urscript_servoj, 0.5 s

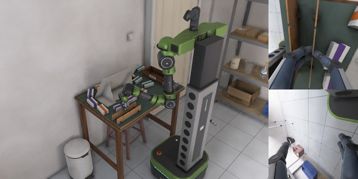R joints -17 -20 45 3 -106 2, -98 -267 542, -63 -17 -75, 73 18 -66, 126, tips 0 -75 146, 12 74 147, -12 74 147. L joints 49 -14 130 28 -87 140, 327 425 874, 0 -1 -100, 100 5 0, 0, tips 0 8 146, 12 -9 147, -12 -9 147. Torso joints 612. Base. Camera -975 1472 2168, 62 -56 -55, -67 -74 0
servoj([-0.3017, -0.3559, 0.7939, 0.0527, -1.8521, 0.0336]) # right
rq_move(0) # right
set_thumb([0.000, -0.075, 0.146]) # right
set_index([0.012, 0.074, 0.147]) # right
set_middle([-0.012, 0.074, 0.147]) # right
servoj([0.8506, -0.2481, 2.2728, 0.4835, -1.5108, 2.4385]) # left
rq_move(255) # left
set_thumb([0.000, 0.008, 0.146]) # left
set_index([0.012, -0.009, 0.147]) # left
set_middle([-0.012, -0.009, 0.147]) # left
set_torso([0.612])
set_base([0.000, 0.000, 0.0000])

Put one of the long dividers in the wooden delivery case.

servoj([-0.3003, -0.3556, 0.7932, 0.0511, -1.8516, 0.0328]) # right
servoj([0.5983, -0.1913, 2.4520, 0.4302, -1.8027, 2.5831]) # left
set_thumb([0.000, -0.018, 0.130]) # left
set_index([0.012, 0.010, 0.136]) # left
set_middle([-0.012, 0.010, 0.136]) # left
